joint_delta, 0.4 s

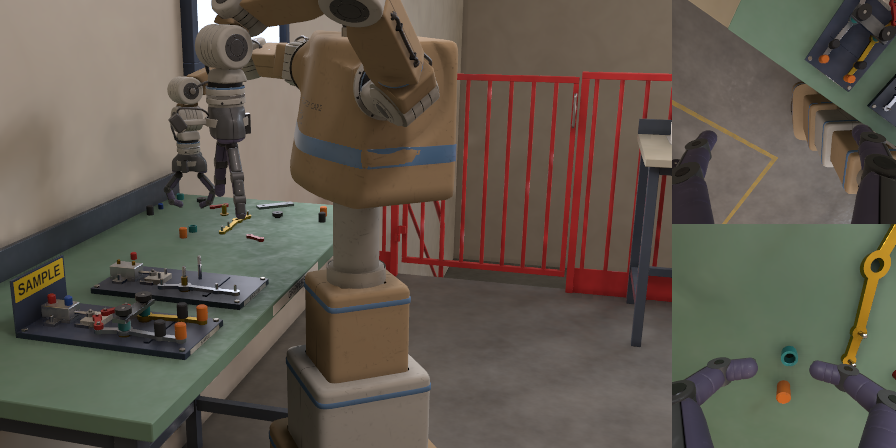R joints 99 86 -120 101 -69 -3 -46, 256 -542 918, 0 1 -100, -86 50 0, 44, tips 0 -31 130, 0 30 130. L joints 143 42 -127 117 -74 33 -112, 338 314 1152, 0 0 -100, 0 -100 0, 126, tips 0 75 146, 0 -74 147. Torso joints 590. Base. Camera 609 1573 1472, -32 -91 -27, -94 34 0

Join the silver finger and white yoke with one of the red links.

R474593525300497555477499t500499500i500500500 L499499499498500500499500 B500500500
